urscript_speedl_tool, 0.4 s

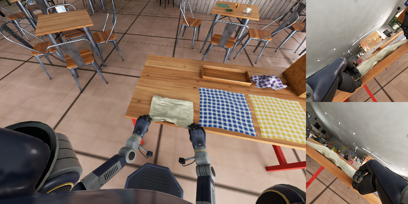R 226 657 272, 0 65 76, 0 -76 65, 6, tips 15 37 124, 21 57 126, 4 58 125, -13 56 122, -28 58 109. L -21 657 321, 31 65 70, -26 76 -59, 6, tips 15 -36 124, 21 -57 125, 4 -57 125, -13 -56 122, -27 -57 109. Base. Head 12 54. Camera 661, 0 81 58, 100 0 0

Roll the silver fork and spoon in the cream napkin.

speedl(in_tool([0.000, 0.003, -0.001, -0.01, 0.00, 0.00]), a=5) # right
rq_move(255) # right
set_thumb([0.000, 0.008, 0.000]) # right
set_index([0.000, -0.012, -0.001]) # right
set_middle([0.000, -0.015, 0.000]) # right
set_ring([0.000, -0.016, 0.000]) # right
set_little([0.001, -0.015, 0.000]) # right
speedl(in_tool([-0.001, 0.000, -0.002, 0.02, 0.01, -0.01]), a=5) # left
rq_move(255) # left
set_thumb([0.000, -0.011, 0.000]) # left
set_index([0.000, 0.012, 0.000]) # left
set_middle([0.000, 0.010, 0.001]) # left
set_ring([0.000, 0.013, 0.000]) # left
set_little([0.000, 0.014, 0.000]) # left
set_base([0.000, 0.000, 0.000])
set_head([0.00, 0.00])
